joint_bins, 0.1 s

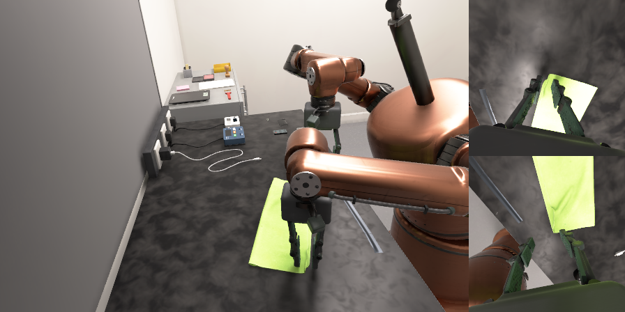R joints 144 34 -70 99 121 -95 29, 557 131 90, 0 0 -100, 95 -31 0, 65. L joints 141 94 -105 83 -70 97 -93, 677 431 33, -1 0 -100, 95 -31 -1, 25. Torso joints 26. Camera 813 932 580, 0 -88 -48, -99 6 -10

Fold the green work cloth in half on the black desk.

128 128 128 128 128 128 128 120 127 128 128 128 128 127 128 47 128
